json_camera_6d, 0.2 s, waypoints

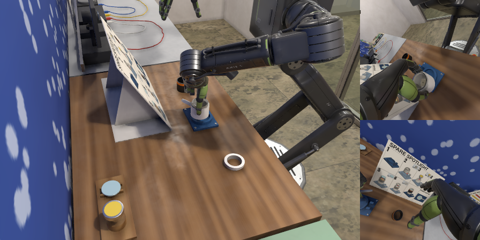R 4 -349 1002, 1 78 62, -99 10 -11, 96, tips 15 -12 123, 21 106 124, 4 106 125, -13 107 122, -28 104 102. L 64 -49 962, 0 78 62, -15 61 -78, 52, tips 15 -13 125, 24 -80 126, 6 -80 125, -10 -43 56, -22 -42 51. Base. Camera 658, 0 -78 -62
{"right": {"position": [0.004, -0.349, 1.002], "rotation": [0.151, 0.614, -0.775, -0.988, 0.099, -0.115], "gripper": 0.096, "thumb": [0.015, -0.012, 0.123], "index": [0.021, 0.106, 0.124], "middle": [0.004, 0.106, 0.125], "ring": [-0.013, 0.107, 0.122], "little": [-0.028, 0.104, 0.102]}, "left": {"position": [0.064, -0.049, 0.962], "rotation": [0.988, 0.090, -0.122, -0.152, 0.613, -0.775], "gripper": 0.052, "thumb": [0.015, -0.013, 0.125], "index": [0.024, -0.080, 0.126], "middle": [0.006, -0.080, 0.125], "ring": [-0.010, -0.043, 0.056], "little": [-0.022, -0.042, 0.051]}, "base": [0.000, 0.000, 0.000]}

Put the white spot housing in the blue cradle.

{"right": {"position": [0.004, -0.349, 1.002], "rotation": [0.151, 0.613, -0.775, -0.988, 0.098, -0.115], "gripper": 0.096, "thumb": [0.015, -0.012, 0.123], "index": [0.021, 0.106, 0.124], "middle": [0.004, 0.106, 0.125], "ring": [-0.013, 0.107, 0.122], "little": [-0.028, 0.104, 0.102]}, "left": {"position": [0.066, -0.056, 0.971], "rotation": [0.955, 0.180, -0.236, -0.296, 0.594, -0.748], "gripper": 0.037, "thumb": [0.017, -0.034, 0.121], "index": [0.023, -0.070, 0.125], "middle": [0.006, -0.070, 0.123], "ring": [-0.010, -0.043, 0.056], "little": [-0.022, -0.042, 0.051]}, "base": [0.000, 0.000, 0.000]}
